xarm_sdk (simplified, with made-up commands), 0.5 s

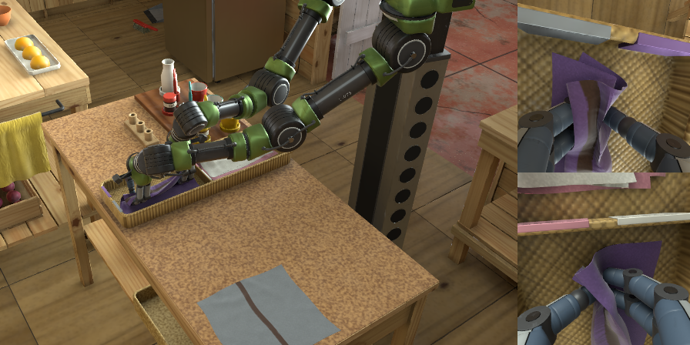R 640 31 29, 2 14 -99, -27 95 13, 0, tips 0 -8 143, 12 8 145, -12 8 145. L 795 70 28, 18 -20 -96, 26 -93 24, 0, tips 0 7 143, 12 -8 145, -12 -9 145. Base. Camera 986 1447 1183, -31 -73 -61, -93 36 3
right.set_servo_cartesian([640.3, 30.7, 28.5, 172.3, 3.0, -164.6])
right.set_gripper_position(0)
right.move_thumb(0.0, -7.9, 143.2)
right.move_index(11.5, 7.9, 145.0)
right.move_middle(-11.5, 8.0, 145.4)
left.set_servo_cartesian([795.2, 69.8, 27.7, 165.8, -6.4, 17.3])
left.set_gripper_position(0)
left.move_thumb(0.0, 7.4, 143.2)
left.move_index(11.5, -8.2, 145.1)
left.move_middle(-11.5, -8.7, 145.3)
base.move(0.0, 0.0, 0.0)

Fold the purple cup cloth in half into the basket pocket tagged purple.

right.set_servo_cartesian([640.3, 30.6, 28.5, 172.3, 3.0, -164.7])
right.set_gripper_position(115)
right.move_thumb(0.0, -19.1, 145.9)
right.move_index(11.5, 18.1, 146.3)
right.move_middle(-11.5, 17.7, 146.6)
left.set_servo_cartesian([795.2, 69.7, 27.7, 165.8, -6.4, 17.3])
left.set_gripper_position(115)
left.move_thumb(0.0, 18.8, 145.7)
left.move_index(11.5, -18.0, 146.4)
left.move_middle(-11.5, -17.7, 146.6)
base.move(-0.1, 0.0, 0.0)
